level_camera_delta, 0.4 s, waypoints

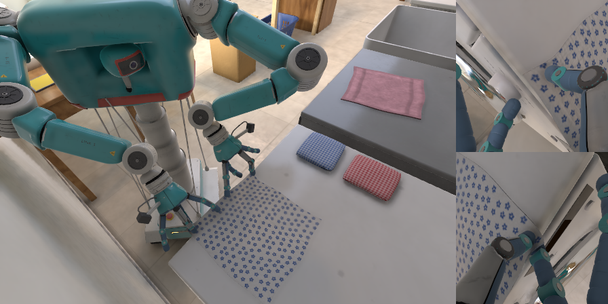R -123 562 237, 49 71 -50, -31 68 66, 0, tips 0 -4 124, 76 0 121, 0 4 127, -76 0 121. L 18 564 400, 52 77 -37, 69 -64 -35, 38, tips 0 25 123, 94 0 111, 0 -26 123, -95 0 110. Camera 572, -5 76 65, 100 6 0

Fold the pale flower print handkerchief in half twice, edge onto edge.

R500500500t500517490i499500500m500475485r501500500 L503494495497496502499t500499500i503500498m500500500r498500498
